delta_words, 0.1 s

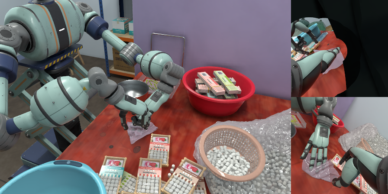R -33 497 569, 0 100 -1, 100 0 4, 33, tips 15 14 124, 15 79 125, 6 44 74, -10 40 66. L 21 578 706, 1 100 8, 72 -6 69, 28, tips 55 -104 75, 26 -141 101, 4 -153 102, -18 -145 97. Camera 575, 0 55 83, 100 0 0

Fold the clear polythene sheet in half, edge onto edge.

R down 11t500500500i500501500m500500500r500500499 L right 1 down 4 away 1 tipaway 1 tipright 1 close 3t501501500i500498497m499507508r500501501
